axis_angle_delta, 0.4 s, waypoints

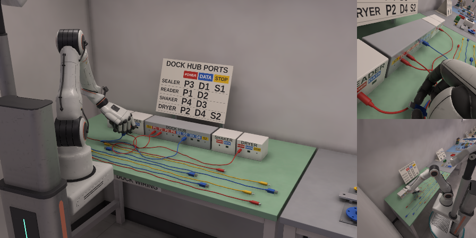R 564 55 46, 23 1 -97, 4 -100 0, 1, tips 21 51 154, 26 82 157, 9 64 89, -15 61 80, -31 60 72. Base. Camera -1094 -929 831, 87 36 -35, 38 -93 -1

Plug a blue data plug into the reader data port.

position: -0.3 0.2 1.4; rotation: 0.00 0.29 -0.96 5.7; gripper: 0.0; thumb: 0.6 2.3 -1.3; index: 0.4 -2.3 -1.4; middle: 0.0 -0.1 0.0; ring: 0.0 0.0 0.0; little: 0.1 0.0 0.0
base: 0.0 0.0 0.0
